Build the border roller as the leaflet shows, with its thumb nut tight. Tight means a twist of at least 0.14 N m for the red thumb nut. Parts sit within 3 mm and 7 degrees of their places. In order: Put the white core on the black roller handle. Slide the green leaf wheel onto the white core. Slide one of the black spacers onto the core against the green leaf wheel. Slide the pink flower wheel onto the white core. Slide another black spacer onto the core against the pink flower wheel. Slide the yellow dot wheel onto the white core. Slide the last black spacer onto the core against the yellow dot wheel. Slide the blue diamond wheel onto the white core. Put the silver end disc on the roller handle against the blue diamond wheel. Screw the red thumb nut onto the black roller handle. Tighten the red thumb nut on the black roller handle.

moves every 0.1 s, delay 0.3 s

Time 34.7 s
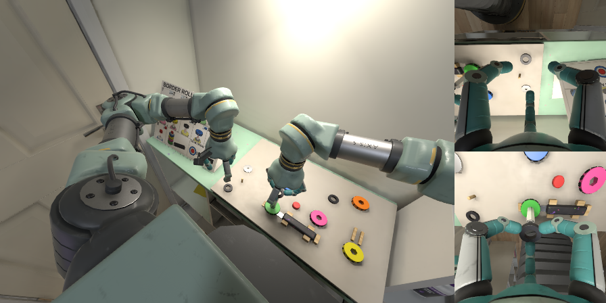C547 R539621319500600500538500408031t500476632i521512631m480512632e591550273 L495617340500600500402500518067t500542646i536479646m464479646e428570353

R502516499500501500500e500517501
R502519499500507500500
R501515499501516500500
R500510499501529500500
R499506499501539500500
R499505498500546500500
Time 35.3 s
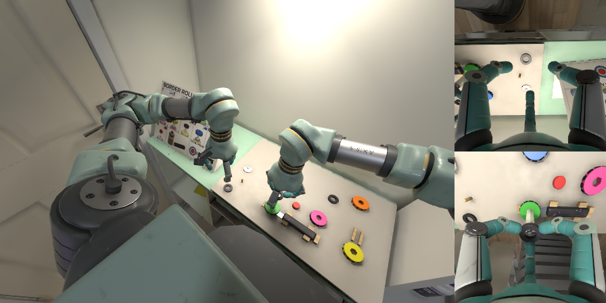C547 R540626319500600500534500406031t500476632i521512631m480512631e591555273 L495617340500600500402500518067t500542646i536479646m464479646e428570353

R500505498500546500500
R500503498500534500500
hold
hold
Ri495497498m506497497
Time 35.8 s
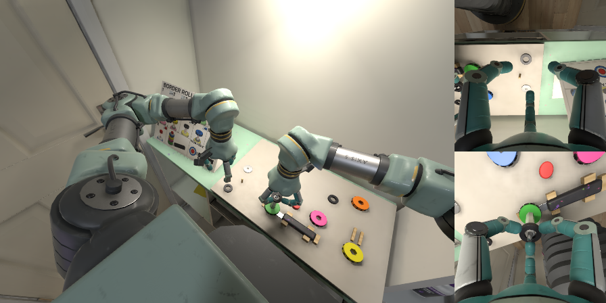C547 R540630319500600500481500402031t500476632i521512631m480512631e592561273 L495617340500600500402500518067t500542646i536479646m464479646e428570353

hold
R500499499500500500500
hold
hold
R500512498
